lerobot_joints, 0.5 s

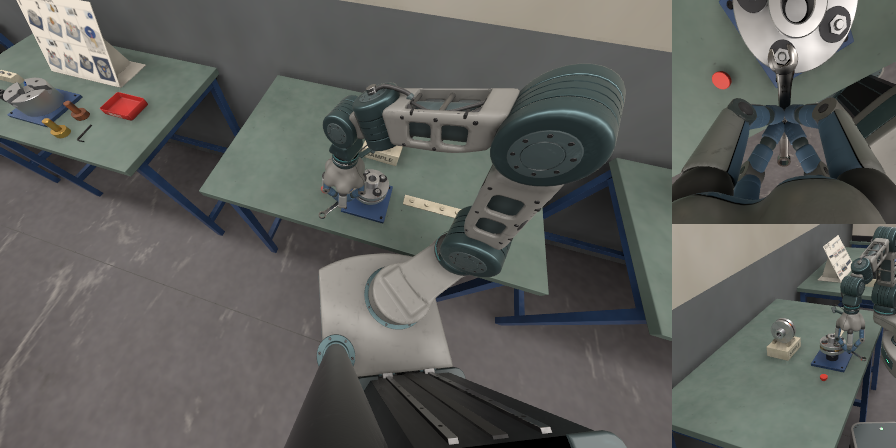R joints 62 -113 6 115 0 59 -120, 343 107 123, 0 0 -100, -99 16 0, 7, tips 0 -13 157, 14 0 157, 0 13 158, -12 0 158. Torso joints 585. Base. Camera 0 158 684, 42 -4 -91, -9 -100 0
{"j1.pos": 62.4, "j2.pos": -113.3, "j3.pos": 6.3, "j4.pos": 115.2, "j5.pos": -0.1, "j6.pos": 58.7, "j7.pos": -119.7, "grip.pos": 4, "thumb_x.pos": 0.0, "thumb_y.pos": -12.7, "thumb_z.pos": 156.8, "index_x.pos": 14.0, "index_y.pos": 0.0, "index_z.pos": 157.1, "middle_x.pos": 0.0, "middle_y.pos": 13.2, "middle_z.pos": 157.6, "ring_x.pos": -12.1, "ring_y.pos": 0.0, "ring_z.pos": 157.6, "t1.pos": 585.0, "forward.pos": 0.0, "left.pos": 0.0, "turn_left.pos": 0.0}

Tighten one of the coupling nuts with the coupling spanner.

{"j1.pos": 60.8, "j2.pos": -110.4, "j3.pos": 9.9, "j4.pos": 110.6, "j5.pos": -0.2, "j6.pos": 59.7, "j7.pos": -100.8, "grip.pos": 0, "thumb_x.pos": 0.0, "thumb_y.pos": 16.6, "thumb_z.pos": 135.6, "index_x.pos": -28.4, "index_y.pos": 0.0, "index_z.pos": 120.8, "middle_x.pos": 0.0, "middle_y.pos": -30.0, "middle_z.pos": 120.2, "ring_x.pos": 30.1, "ring_y.pos": 0.0, "ring_z.pos": 120.2, "t1.pos": 585.0, "forward.pos": 0.2, "left.pos": 0.0, "turn_left.pos": 0.0}
